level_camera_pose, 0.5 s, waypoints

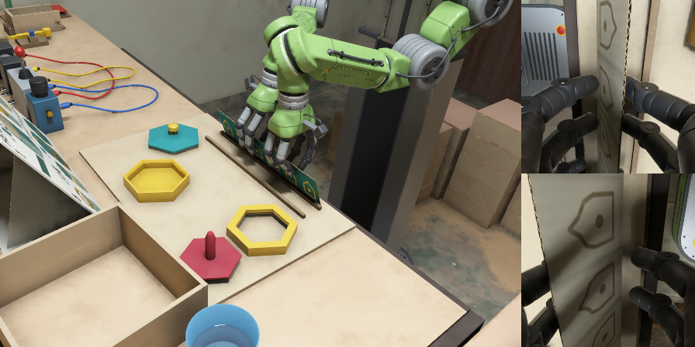R 30 584 930, -18 97 -14, 77 23 60, 36, tips 18 -26 147, 18 26 147, -18 26 147, -18 -26 147. L 100 559 819, 7 100 5, -78 8 -62, 13, tips 18 14 146, 18 -15 147, -18 -15 147, -18 17 146. Base. Camera 634, 4 58 81, 100 -7 0
R507646483482597486577523560036t500500500i500500500m500500500r500500500 L525640455507600505422508438013t500500500i500500500m500500500r500500500 B500500500

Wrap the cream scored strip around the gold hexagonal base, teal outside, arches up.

R506638481500600499579500562029t500505499i500494498m500494499r500506499 L525639454507600505422508438000t500492500i500509500m500510500r500492500
